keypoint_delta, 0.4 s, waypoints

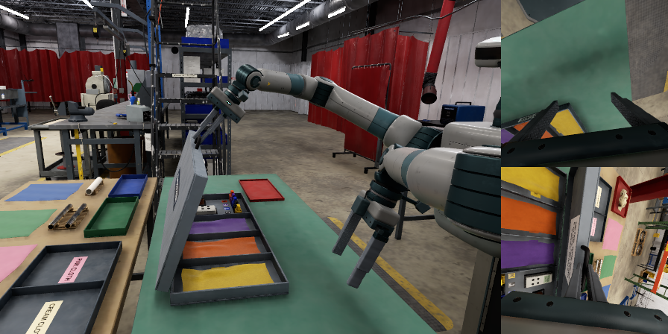R -169 174 1089, -64 76 -12, -75 -65 -14, 12. L 228 397 686, -37 93 0, -2 -1 -100, 128. Base. Camera 537, 0 24 97, 100 -2 0

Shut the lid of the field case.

R548521510497496501504502501 L500500500500500505500500496 B500500500
